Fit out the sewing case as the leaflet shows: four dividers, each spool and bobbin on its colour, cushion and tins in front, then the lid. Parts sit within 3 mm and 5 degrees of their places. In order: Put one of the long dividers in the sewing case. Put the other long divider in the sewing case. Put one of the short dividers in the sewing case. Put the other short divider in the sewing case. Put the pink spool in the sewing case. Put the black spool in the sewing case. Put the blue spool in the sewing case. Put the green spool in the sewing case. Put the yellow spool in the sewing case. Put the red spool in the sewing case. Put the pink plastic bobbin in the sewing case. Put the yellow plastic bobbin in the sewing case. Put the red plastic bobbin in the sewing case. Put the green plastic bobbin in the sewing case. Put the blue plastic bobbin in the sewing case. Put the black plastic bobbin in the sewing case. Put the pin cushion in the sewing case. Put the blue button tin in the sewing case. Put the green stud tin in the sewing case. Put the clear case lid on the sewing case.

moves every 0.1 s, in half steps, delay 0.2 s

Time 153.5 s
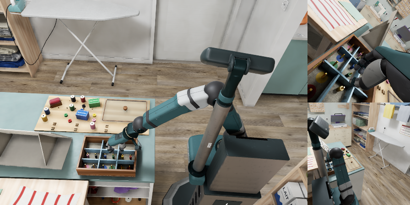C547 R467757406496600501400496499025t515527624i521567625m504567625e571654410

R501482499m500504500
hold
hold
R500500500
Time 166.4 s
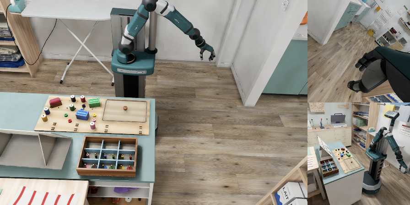C547 R610751598505600500600495500041t515519624i521575625m504575625e504653595

B510500500
B519500501
B521500504
B512500509
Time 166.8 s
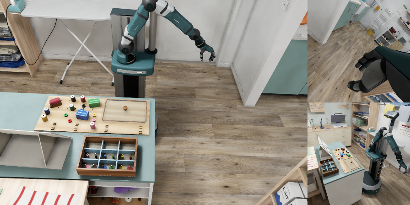C547 R610751592505600500600495498041t515519624i521575625m504575625e503653590

hold
hold
hold
hold
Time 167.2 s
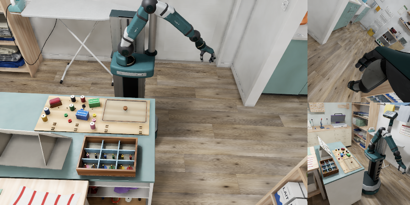C547 R610751593505600500600495500041t515519624i521575625m504575625e503653588

hold
hold
hold
R497500491500502500500 B500500500
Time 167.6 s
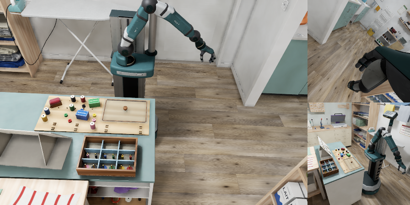C547 R610751591505600500600495500041t515519624i521575625m504575625e503653588

R496500482500504500500
R493502462500508500500
R489502441500512500500
R484498421500516500500
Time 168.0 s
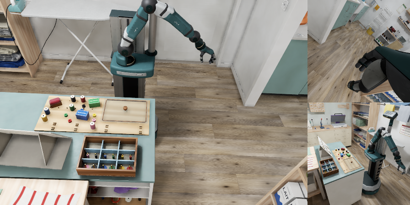C547 R609751587505600500600495497041t515519624i521575625m504575625e503653587

R479496405500520500500
R477500394500522500500
R478506387500522500500
R477502385499522501500
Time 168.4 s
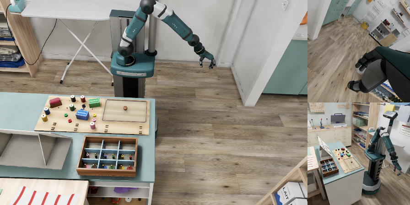C547 R605751570505600500599495484041t515519624i521575625m504575625e500652583

R472496387499522501500
R465494388499522499500
R458496389499524499500
R455498392500522500500
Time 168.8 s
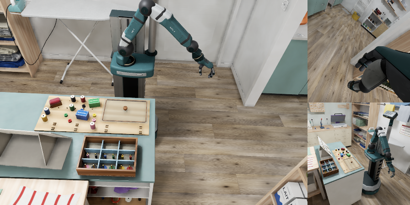C547 R600751547505600499595495468041t515519624i521575625m504575625e499652577

R454500394499522501500
R451500394499522501500
R447500392500524500500
R441500395500524500500
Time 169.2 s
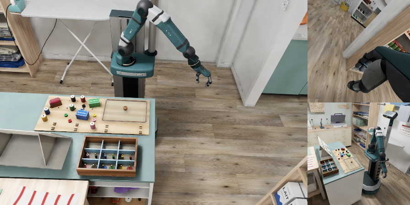C547 R591751526504600498588495453041t515519624i521575625m504575625e496652572

R433502398499524501500
R427502403499522501500
R424502409497522500500
R420500410499524499500
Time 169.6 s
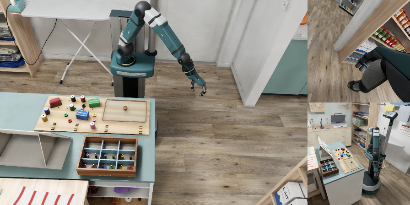C547 R579751506504600497579496439041t515519624i521575625m504575625e493652567

R416500412500524500500
R411498413499524501500
R409498419499522501500
R406500424499522501500
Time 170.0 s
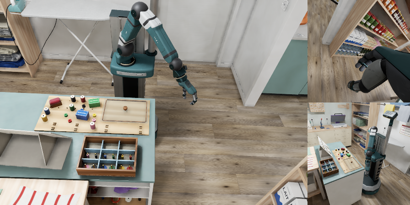C547 R563751488504600496567495426041t515519624i521575625m504575625e489652563

R403500430499524501500
R399498434500524500500
R397496439499524501500
R396496440499524501500
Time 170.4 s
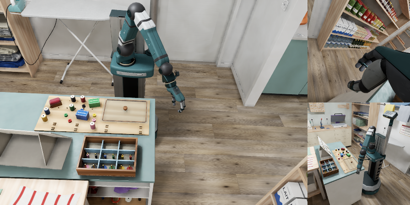C547 R544751474503600496554495416041t515519624i521575625m504575625e484651560

R396500443499524501500
R391502447500524503500
R389504453500524503500
R389502461499524501500
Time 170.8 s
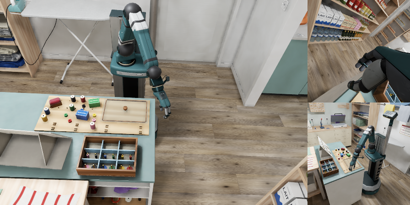C547 R523751462502600495539495408041t515519624i521575625m504575625e479651558

R388500467499524501500
R387496471500522500500
R387496474500522500500
R386498481500524500500
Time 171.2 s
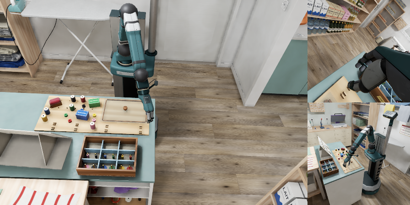C547 R501751455501600495523495403041t515519624i521575625m504575625e473651557

R386500489500524500500
R385500495500522500500
R383498498500522503500
R383496501500522503500
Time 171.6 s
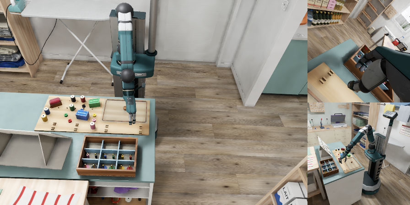C547 R479751452501600495506495400041t515519624i521575625m504575625e468651557

R383494504500524500500
R383496509500524500500
R383498515500524500500
R388500515501522501500
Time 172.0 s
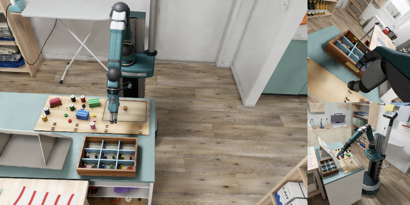C547 R456750453500600495489495401041t515519624i521575625m504575625e463650558

R394500512500520503500
R407504511499518501500
R424508508500516500500
R448522507500510500500
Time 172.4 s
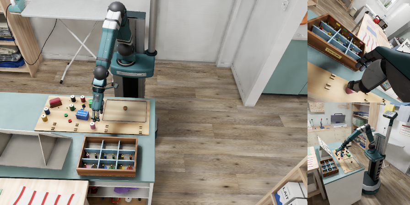C547 R435750455499600495475495403041t515519624i521575625m504575625e458650558

R467534504500506500500
R483532503
R493522501
R497510500
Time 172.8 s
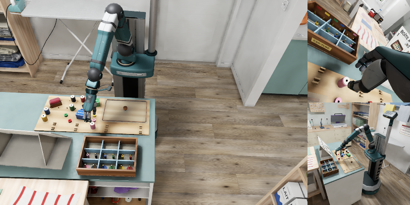C547 R428756456499600495469495405041t515519624i521575625m504575625e455652555

hold
hold
hold
R500510500
R501520501
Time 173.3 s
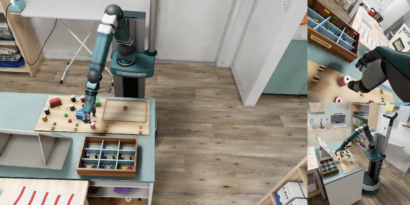C547 R427757456498600495469495405041t515519624i521575625m504575625e455652554

R503534500
R504540501
R501540501
R501534501
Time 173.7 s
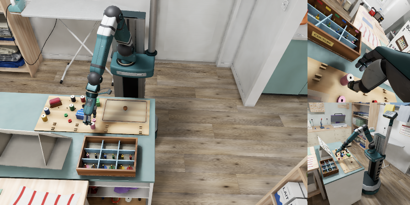C547 R428763456499600495470495405041t515519624i521575625m504575625e454654551

R500526500
R500520503
hold
hold
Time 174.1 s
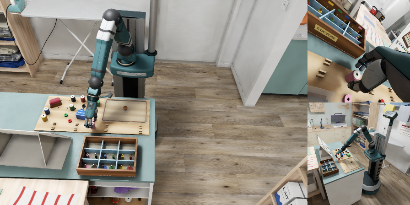C547 R428769456499600495470495405041t515519624i521575625m504575625e453656547

R500500500
hold
Rt500506500i500496500m500495500
hold
Rt500506500i500496500m500495500
Rt500505500i500496500m500495500
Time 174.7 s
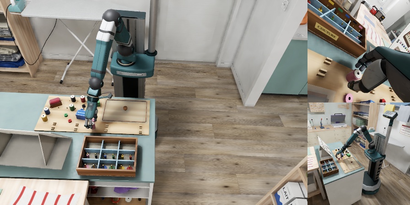C547 R428769456499600495470495405036t515521624i521573625m504573625e453656547

Rt500504500i500496500m500495500
Rt500504500i500496500m500495500
Rt500504500i500496500m500495500
Rt500499500i500496500m501500500
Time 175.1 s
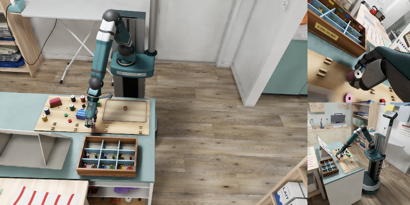C547 R428769456499600495470495405025t515527625i521568625m504567625e453656547

Ri500496500
Rt500505499i500499500m500498499
Rt501511498i500498499m500496499
Rt501509498i500499499m500497499
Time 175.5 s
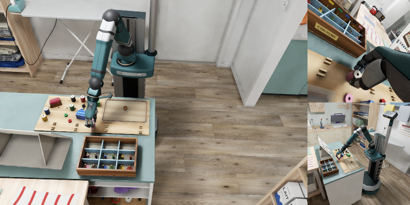C547 R428769456499600495470495405024t515526625i521565625m505566625e453656547

Ri500497499m500497499
R500498500m500496499
R499490499i500496499
R499478499
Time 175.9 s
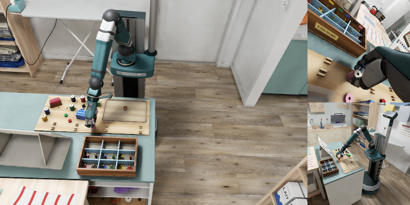C547 R428769456499600495470495405022t515529624i521566625m504566626e453656547

R499464499
R500450497
R501438496
R501434490
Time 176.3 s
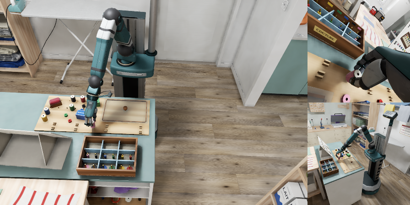C547 R428764456499600495470495405021t515529624i521565625m504566626e454654551

R500452469500498500500
R499474445500496500500
R499490425500496500500
R501496415500494500500
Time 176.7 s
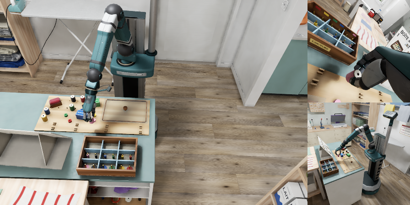C547 R428753452499600495470495405021t515529624i521565625m504566626e455653552

R505500408500494500500t500508498
R506502404500494500500t500509498i500496499m500495498
R505504402497496500500t500510498i500495499
R502504402497496500500
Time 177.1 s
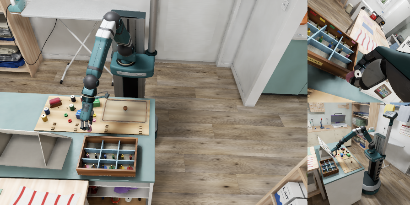C547 R428752434499600496474496403021t515529624i521565625m504566626e453661539

R501502401497496500500t500510497
R501498401499496501500
R498498404
R496500411497498500500
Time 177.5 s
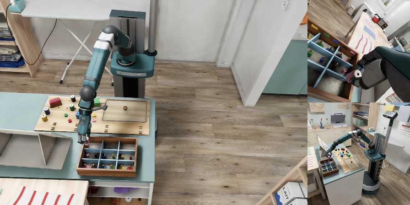C547 R429752413499600496477496403021t515530624i521565625m504566625e451675524

R499506422497498500500
R502512439
R502522462499498501500
R500528483t500508498i499496499
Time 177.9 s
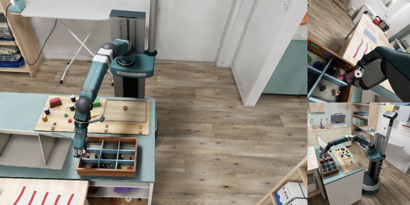C547 R428753396499600496479496402021t515530624i521565625m504566625e450694512

R500528497t500506499i499497499
R500520500
R500512500
Rm501496499
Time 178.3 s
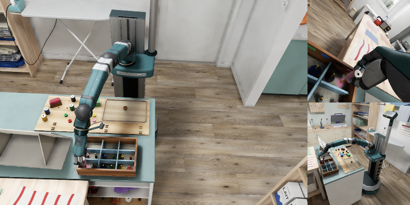C547 R429758393499600495480495402021t515529624i521565625m504565625e449698510

hold
hold
R501500501501500499500
R503500503504500499500
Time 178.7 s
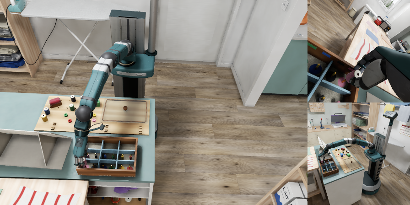C547 R429759393499600495480495402021t515529625i521565625m505565625e449698510

R503502503504500499500
R501502501504500499500
hold
hold
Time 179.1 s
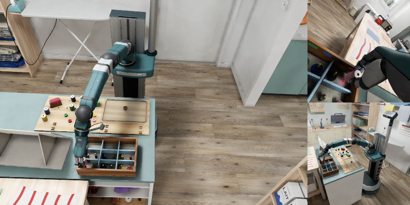C547 R429760393500600497480497402021t515529625i521565625m505565626e449700510

hold
R500502500
R501506499
R501508499
R500506500
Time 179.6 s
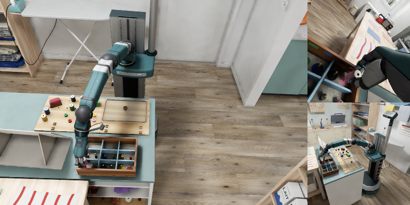C547 R429760393500600498479498402021t515529625i521565625m505565626e449701510

R500506500
R500504500
R500504500
hold
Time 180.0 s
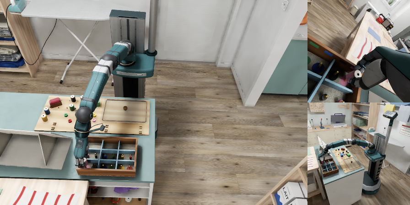C547 R429761393500600498480498402021t515529625i521565625m505565626e449701509

hold
hold
R500504500
R501508501
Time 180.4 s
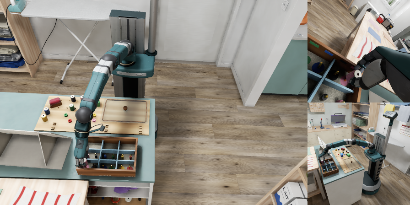C547 R429761393500600498480498402021t515529625i521565625m505565626e449701509

R501510501
R500510500
R500508500
R499508501
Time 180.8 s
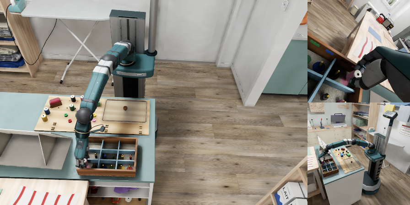C547 R429763393500600498480498402021t515529625i521565625m505565626e449701509

hold
hold
R500500500
hold
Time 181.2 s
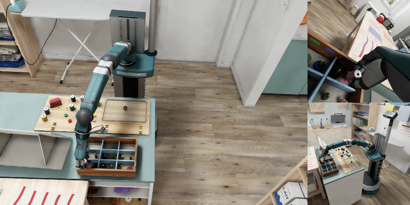C547 R429764393500600498479498402021t515529625i521565625m505565626e449701509

Rt500505499i500498500m500497499
Rt500502500i500499500m500499500
Rt500499500i500501500m500501500
Rt500497500i500503500m500503500
hold
